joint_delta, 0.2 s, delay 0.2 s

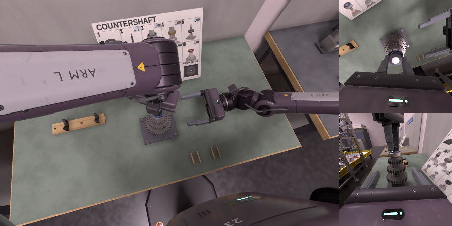R joints 73 61 -120 108 17 39 -121, 412 -43 1016, 6 99 -8, 100 -6 0, 90. L joints 134 16 -130 115 -50 28 -26, 417 65 1071, 0 0 -100, -51 -86 0, 35. Torso joints 804. Base. Camera 222 103 1577, 33 -13 -94, -26 -96 5

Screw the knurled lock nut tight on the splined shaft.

R502502500503499499500500 L504500501505500498269496 T499 B500500500
